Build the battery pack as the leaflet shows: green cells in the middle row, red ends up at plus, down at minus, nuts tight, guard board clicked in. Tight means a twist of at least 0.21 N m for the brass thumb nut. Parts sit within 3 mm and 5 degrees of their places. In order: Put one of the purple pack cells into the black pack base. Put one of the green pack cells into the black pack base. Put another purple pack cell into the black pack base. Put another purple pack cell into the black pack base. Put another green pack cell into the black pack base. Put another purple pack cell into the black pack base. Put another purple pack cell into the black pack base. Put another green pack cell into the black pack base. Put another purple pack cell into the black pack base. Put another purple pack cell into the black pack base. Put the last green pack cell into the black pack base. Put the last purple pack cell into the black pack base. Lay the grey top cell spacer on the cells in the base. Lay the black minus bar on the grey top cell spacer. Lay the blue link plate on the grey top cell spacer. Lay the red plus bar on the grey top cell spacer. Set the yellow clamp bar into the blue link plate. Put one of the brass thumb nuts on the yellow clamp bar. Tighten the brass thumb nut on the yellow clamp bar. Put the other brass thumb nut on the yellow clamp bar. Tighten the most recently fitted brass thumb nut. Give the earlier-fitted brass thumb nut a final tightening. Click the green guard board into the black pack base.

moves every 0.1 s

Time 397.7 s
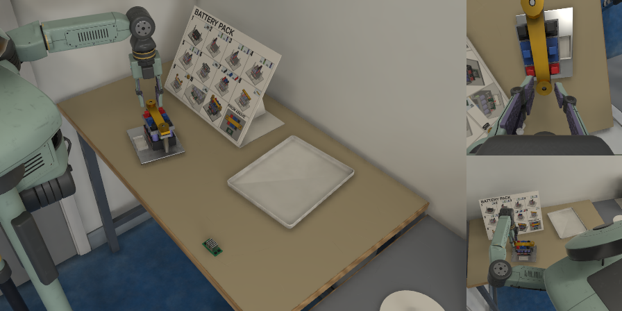C541 R439702542500600500408500461038e359642501

R500501500500441500500e500498499
R500500500500441500500e500500500
R501499499500441500500e500500500
R501500500500443500500
R500500500500450500500
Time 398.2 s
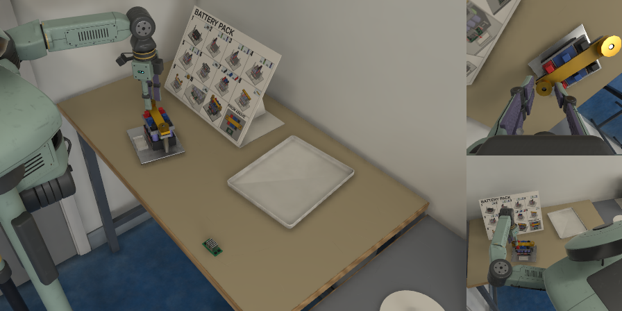C541 R439702542500600500490500400038e359641500

R500500500500460500500
R500500500500478500500
R500500500500492500500
hold
hold
hold
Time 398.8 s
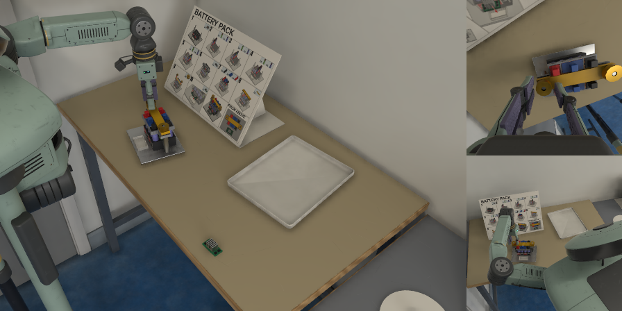C541 R439702542500600500519500402038e360637499

hold
R500500500500500500462
hold
hold
hold
hold
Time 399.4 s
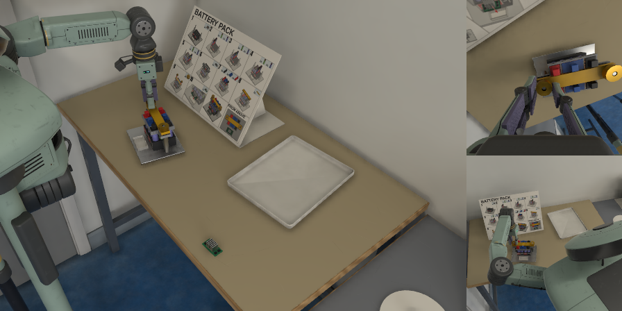C541 R439702542500600500519500402028e360637499

hold
R500500500500509500500
R500500500500523500500
R500500500500538500500
R500500500500550500500e497517506
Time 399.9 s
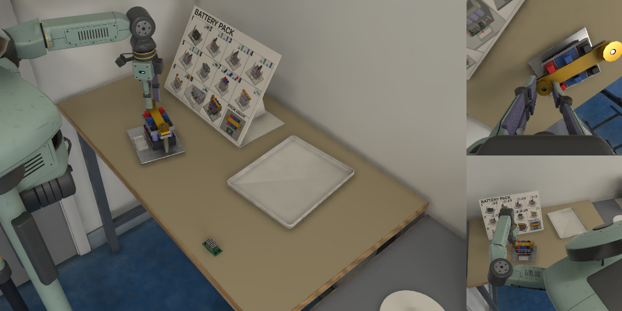C541 R439702542500600500478500402028e359640500

R499500500500558500500
R499500500500559500500
R499500500500559500500
R500500501500559500500
R500500501500559500500
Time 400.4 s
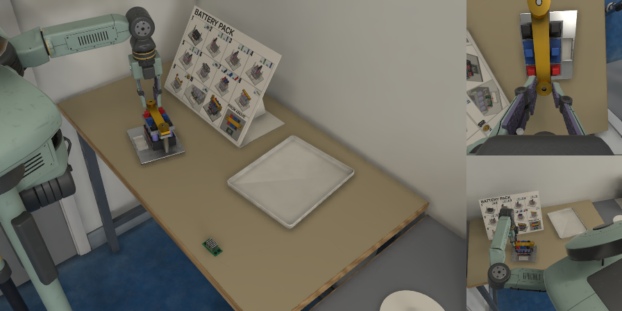C541 R439702542500600500403500474028e358648502

R500500501500560500500
R500500501500560500500
R500500501500559500500e501515504
R500500501500559500500
R501500501500559500500
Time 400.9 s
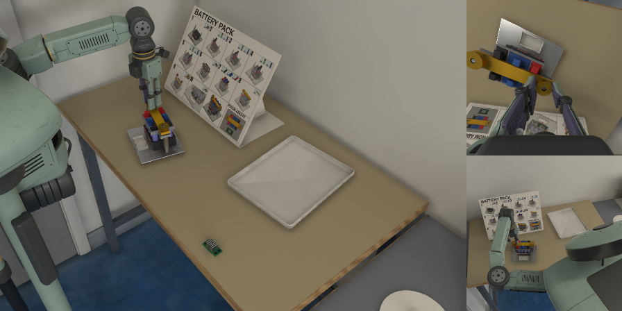C541 R439702542500600500434500575028e358655504

R501500501500559500500e501502501
R501500501500560500500e502495500
R501500501500560500500
R502500501500559500500
R502500501500559500500e502499501
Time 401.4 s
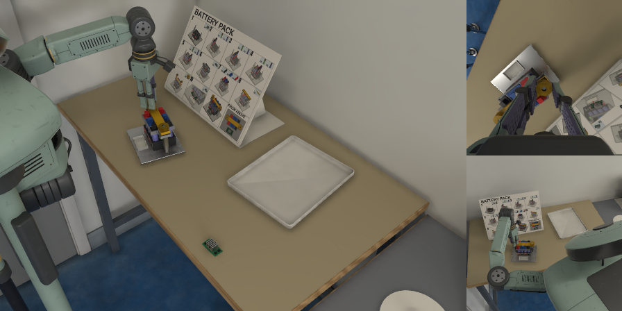C541 R439702542499600500536500593028e359657505

R502500500499559500500e501492499
R502500500499560500500
R502500500499559500500
R501500500499560500500e500505501
R501500500500559499500e499494498
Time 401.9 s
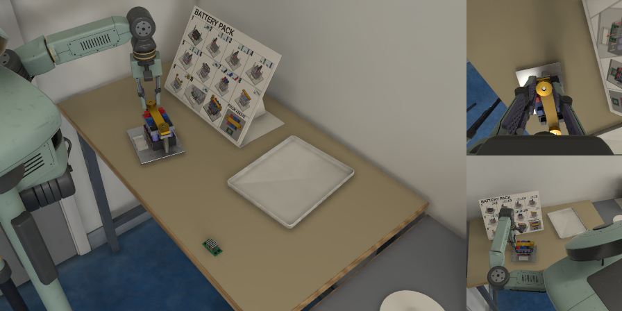C541 R439703543499600500600501510028e359657505

R501500500500560500500
R501500500500560500500
R501500500499554500500
R500500500499547500500
R500500500500532500515
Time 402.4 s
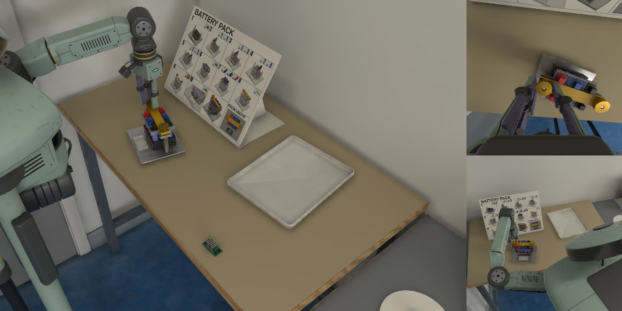C541 R439703542499600500565501424028e359658505

R500500500500515499510
hold
hold
R500500500500491500500
R500500500500477500500
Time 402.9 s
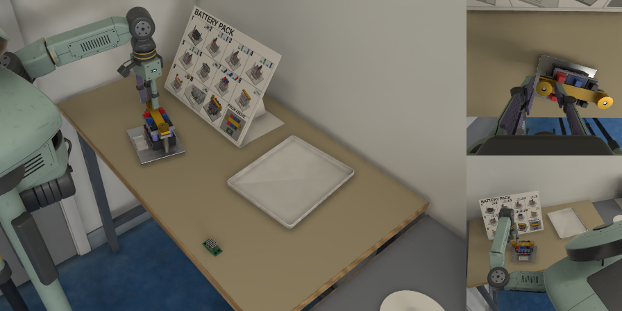C541 R439703543500600500566500425038e359659505

R500500500500461500500
R500499500500449500500
R500499500500442500500
R500499500500441500500
R500500500500441500500
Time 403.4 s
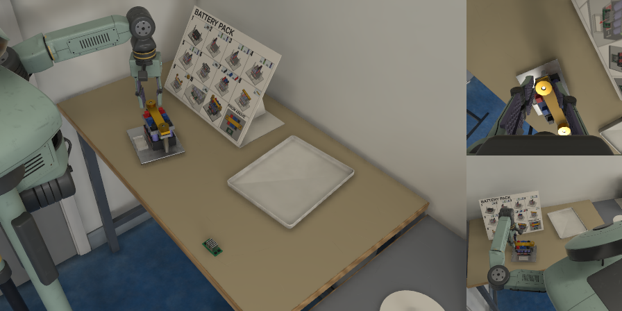C541 R439702542500600500599500513038e359654504

R501500501500441500500
R500500501500441500500
R500499500500440500500
R499500500501440500500
R500500500501440500500
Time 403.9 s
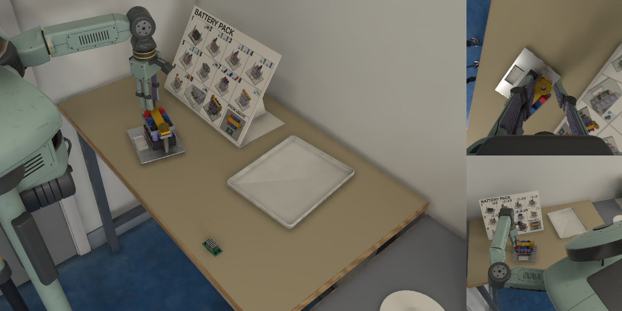C541 R439702543500600500535500594038e359648502

R499500500500441500500
R500500500500439500500
R500500500500440500500e500493498
R500499499500441500500e499498499
R499500499500440500500
